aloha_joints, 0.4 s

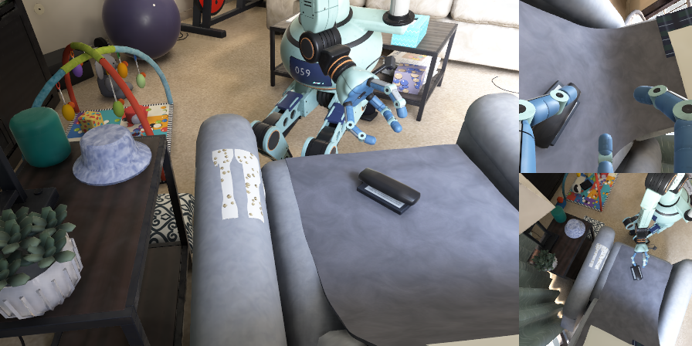R joints -23 35 134 140 62 -126, 380 345 618, 36 82 -44, 88 -15 45, 73, tips 0 -45 147, 38 22 147, -39 22 147. Torso joints 7. Camera 1088 493 1025, -66 -44 -61, -54 84 -3
[-0.409, 0.612, 2.337, 2.436, 1.078, -2.203, 0.51, 0.000, -0.045, 0.147, 0.038, 0.022, 0.147, -0.039, 0.022, 0.147, 0.007]

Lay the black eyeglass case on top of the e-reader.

done
